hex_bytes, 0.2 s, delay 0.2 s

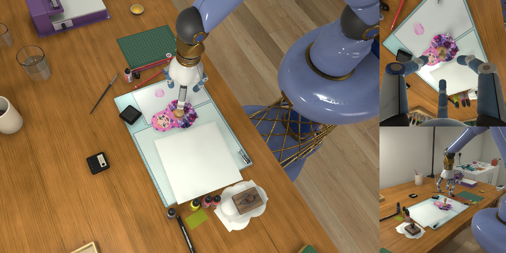R 50 697 459, -1 100 0, 80 0 -60, 65, tips 0 -41 147, 35 20 147, -35 20 147. Camera 831, 9 89 45, 99 -10 0

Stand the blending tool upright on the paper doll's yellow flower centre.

7FC7FE7F2800800800816800800800800800800800800800
